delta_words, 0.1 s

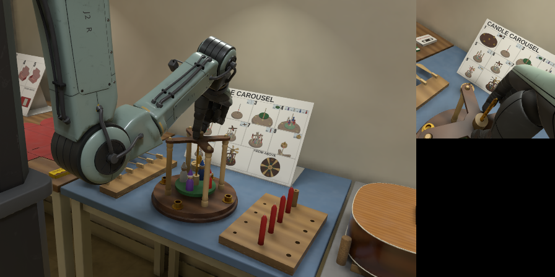R 2 304 920, -21 97 9, 35 -1 94, 20, tips 20 29 148, 20 84 150, 8 53 81, -13 51 72. Base. Camera 527, 2 34 94, 100 -7 0

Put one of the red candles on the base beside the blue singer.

R right 15 up 15 near 5 tipnear 1 cw 1 open 2t499498500i500500500m499500507r500499506 B500500500
